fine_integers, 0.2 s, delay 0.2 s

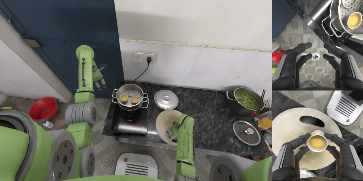R 340 -242 802, 0 0 -100, -47 88 0, 35, tips 19 -26 146, 18 25 146, -18 25 146, -18 -25 146. L 523 307 1061, -5 -6 -100, -69 -72 8, 31, tips 18 24 147, 18 -24 147, -18 -23 146, -18 24 147. Base. Camera 104 9 1676, 56 7 -83, 12 -99 0
33991,-24166,80156,-7581,30482,9,3513,1882,-2600,14638,1842,2512,14601,-1842,2548,14623,-1842,-2545,14624,52276,30665,106112,28460,-11476,-340,3111,1799,2353,14668,1842,-2359,14677,-1842,-2337,14643,-1842,2419,14688,0,0,0

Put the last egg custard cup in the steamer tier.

33993,-24164,81211,-7578,30478,7,1951,1859,-1076,14142,1842,331,13853,-1842,288,13843,-1842,-286,13867,52263,30675,106116,28458,-11476,-338,3144,1800,2342,14668,1842,-2392,14685,-1842,-2370,14652,-1842,2458,14649,-5,-11,-2
